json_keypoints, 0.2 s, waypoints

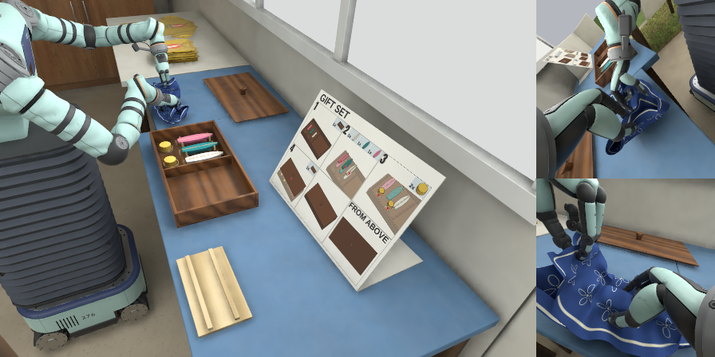R 482 103 13, 2 58 -82, 99 -10 -5, 26, tips 12 13 105, 13 66 106, 5 37 62. L 490 176 78, 0 4 -100, -10 99 4, 0, tips 14 -33 103, 15 -45 104, 6 -38 53. Base. Camera 295 -1203 677, 33 71 -62, 91 -41 2
{"right": {"points": [479.8, 33.5, 111.2, 458.9, 104.8, 14.2, 504.5, 100.3, 11.9], "thumb": [12.4, 12.7, 105.0], "index": [13.4, 65.5, 105.6], "middle": [5.5, 36.6, 62.1]}, "left": {"points": [490.3, 171.0, 198.2, 489.2, 186.0, 78.7, 491.2, 166.1, 77.9], "thumb": [14.1, -32.7, 103.5], "index": [14.9, -45.0, 104.0], "middle": [5.7, -37.9, 52.5]}, "base": [0.0, 0.0, 0.000]}

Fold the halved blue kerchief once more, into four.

{"right": {"points": [479.4, 33.8, 112.2, 459.1, 104.7, 14.9, 504.7, 100.0, 12.8], "thumb": [12.6, 12.7, 105.0], "index": [12.6, 65.4, 105.7], "middle": [5.5, 36.7, 62.1]}, "left": {"points": [491.0, 151.3, 215.6, 490.4, 162.0, 95.6, 491.7, 142.0, 95.5], "thumb": [13.7, -42.0, 100.1], "index": [15.9, -36.5, 100.7], "middle": [5.7, -37.2, 53.2]}, "base": [-0.3, 0.9, 0.001]}
